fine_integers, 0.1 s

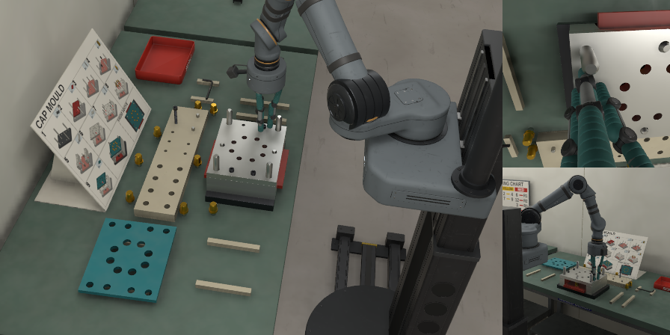R 416 -191 103, -1 0 -100, -65 76 1, 18. Base. Camera 275 1214 1304, 9 -71 -70, -99 -16 4
41585,-19120,10279,10886,-29337,-16,1850,0,0,0

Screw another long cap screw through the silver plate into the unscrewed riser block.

41614,-19106,10258,17337,-26085,-158,1850,-1,-9,-2
